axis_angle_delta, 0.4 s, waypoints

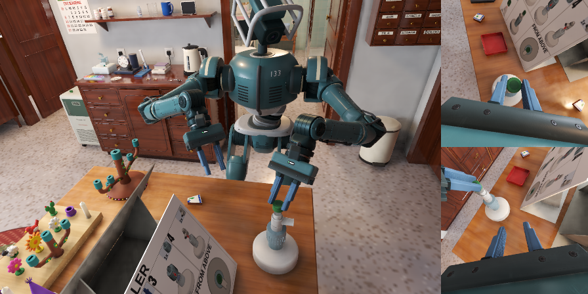R 569 -68 250, 48 40 -78, 64 -77 0, 35. L 637 117 215, 56 -29 -78, -46 -89 0, 29. Base. Camera 1144 131 723, -80 -25 -55, -25 97 -7

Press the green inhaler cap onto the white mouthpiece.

right position: -0.6 -1.8 0.3; rotation: -0.10 0.38 -0.92 2.5
left position: 0.1 0.1 -0.2; rotation: -0.18 -0.49 0.86 0.4; gripper: 0.0
